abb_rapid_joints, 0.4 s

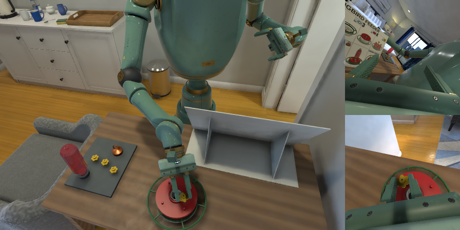R joints 34 24 -38 70 21 -49 -131, 639 -255 88, 76 -1 -65, 0 -100 1, 27. L joints -42 22 30 132 -78 93 -80, 206 221 306, 30 -95 8, -80 -20 57, 110. Torso joints 428. Base. Camera 925 -321 715, -71 13 -69, 23 97 -6
T_ROB_R: MoveAbsJ [34.4,23.7,-37.7,70.5,21.5,-49.0,-131.1], vmax, fine, tool0;
T_ROB_R: g_MoveTo 27.2;
T_ROB_L: MoveAbsJ [-41.9,21.8,30.4,131.7,-78.0,93.3,-80.0], vmax, fine, tool0;
T_ROB_L: g_MoveTo 110.0;
Set_torso [428.0];
Set_base [0.0,0.0,0.0];

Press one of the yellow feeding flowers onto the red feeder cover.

T_ROB_R: MoveAbsJ [38.6,20.7,-40.1,58.5,20.2,-40.5,-134.3], vmax, fine, tool0;
T_ROB_R: g_MoveTo 19.3;
Set_base [-0.1,0.0,0.0];
